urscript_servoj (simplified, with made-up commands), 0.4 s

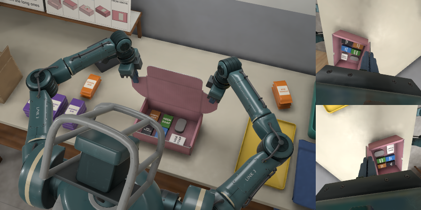R joints 89 32 -82 75 94 -89 -40, 561 -154 197, 3 17 -98, -99 12 -1, 2. L joints 92 32 -88 73 97 -86 -43, 567 155 195, 3 -18 -98, 100 10 1, 2. Torso joints 374. Base. Camera -224 -235 1305, 52 20 -83, 32 -95 -3
right: servoj([1.5536, 0.5619, -1.4392, 1.3084, 1.6349, -1.5462, -0.7061])
right: rq_move(251)
left: servoj([1.6056, 0.5543, -1.5316, 1.2774, 1.6948, -1.4946, -0.7525])
left: rq_move(251)
set_torso([0.374])
set_base([0.000, 0.000, 0.0000])

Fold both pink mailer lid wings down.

right: servoj([1.5734, 0.6815, -1.4826, 1.6306, 1.5103, -1.4326, -0.0083])
right: rq_move(254)
left: servoj([1.6559, 0.6687, -1.6001, 1.6056, 1.5728, -1.3632, -0.0363])
left: rq_move(255)
set_torso([0.366])
set_base([0.000, 0.000, -0.0001])
